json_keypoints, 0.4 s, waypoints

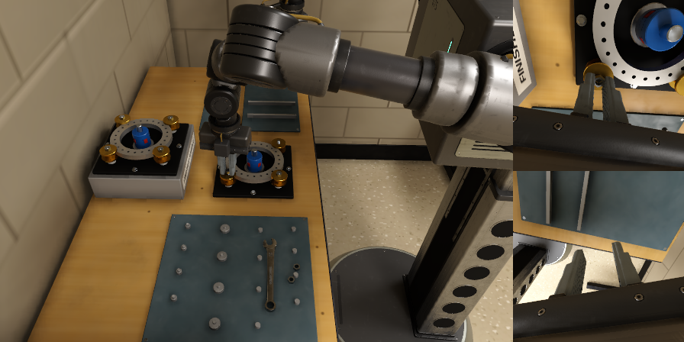R 409 -383 160, 0 1 -100, 50 -87 0, 36. L 537 38 60, 0 -1 -100, -100 9 0, 12. Base. Camera 399 752 727, 7 -73 -68, -100 -10 0
{"right": {"points": [409.3, -383.9, 279.7, 395.6, -359.2, 159.9, 423.2, -407.4, 159.6]}, "left": {"points": [536.6, 38.7, 179.5, 520.9, 39.2, 59.5, 552.9, 36.4, 59.6]}, "base": [0.0, 0.0, 0.000]}

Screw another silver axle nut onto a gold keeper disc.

{"right": {"points": [410.0, -383.6, 279.8, 396.1, -358.9, 159.9, 423.8, -407.1, 159.7]}, "left": {"points": [538.7, 38.3, 176.3, 532.5, 45.5, 56.2, 545.1, 29.6, 56.4]}}
